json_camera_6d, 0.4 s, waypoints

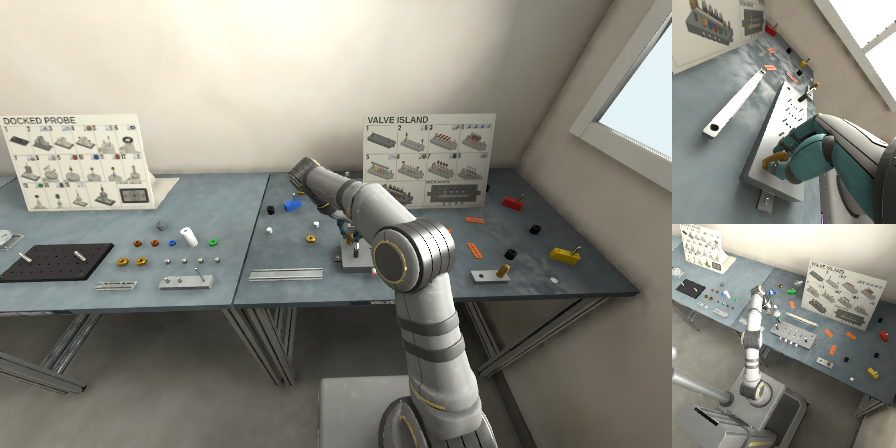R 38 33 674, -1 72 70, 98 15 -15, 10, tips 12 27 104, 17 50 106, 3 49 106. Base. Camera 551, 0 -72 -69
{"arm": {"position": [0.038, 0.033, 0.674], "rotation": [0.213, -0.682, 0.700, 0.977, 0.153, -0.149], "gripper": 0.010, "thumb": [0.012, 0.027, 0.104], "index": [0.017, 0.050, 0.106], "middle": [0.003, 0.049, 0.106]}, "base": [0.000, 0.000, 0.000]}

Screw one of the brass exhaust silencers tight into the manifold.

{"arm": {"position": [0.037, 0.032, 0.674], "rotation": [0.242, -0.675, 0.697, 0.970, 0.169, -0.174], "gripper": 0.009, "thumb": [0.012, 0.026, 0.105], "index": [0.018, 0.051, 0.106], "middle": [0.003, 0.050, 0.106]}, "base": [0.000, 0.000, 0.000]}
